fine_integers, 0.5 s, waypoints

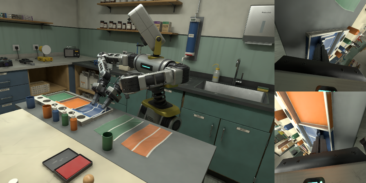R 388 -157 30, 57 40 -71, -68 -24 -69, 2. L 360 -70 31, 70 6 -72, 68 25 69, 2. Base. Camera 789 822 466, -57 -76 -31, -81 58 7
38850,-15707,2963,-20093,13087,-3682,241,35969,-6984,3065,14973,19801,6748,224,0,0,0

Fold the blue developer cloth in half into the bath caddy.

38582,-15787,2660,-20068,13089,-3760,0,35600,-6886,2729,14874,19810,6909,0,1,3,0
